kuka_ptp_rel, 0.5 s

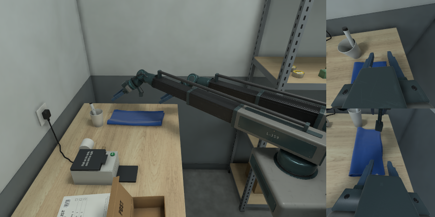R joints -52 225 230 30 -46 -40, 607 691 111, 13 77 -63, 98 -17 0, 40. L joints 48 223 223 -40 -53 54, 627 985 114, 2 79 -61, 100 -4 -1, 40. Torso joints 673. Camera -551 663 766, 85 1 -53, 2 -100 0

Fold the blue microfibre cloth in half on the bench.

END
